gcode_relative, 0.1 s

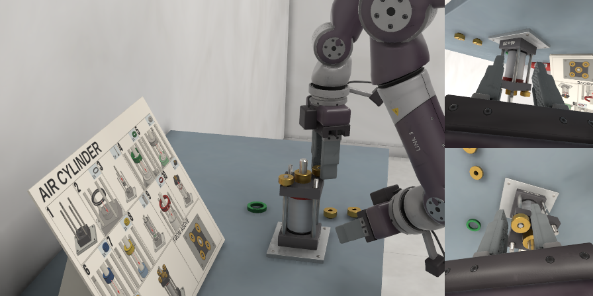R 453 -44 141, 0 1 -100, -57 82 0, 35. L 367 73 88, 66 -48 -57, 59 81 0, 42. Base. Camera 173 1162 633, 34 -87 -35, -93 -37 1

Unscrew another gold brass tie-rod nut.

T1 G91 G1 X-0.3 Y2.0 Z0.5 A0.1 B0.5 C-12.6 S34.8
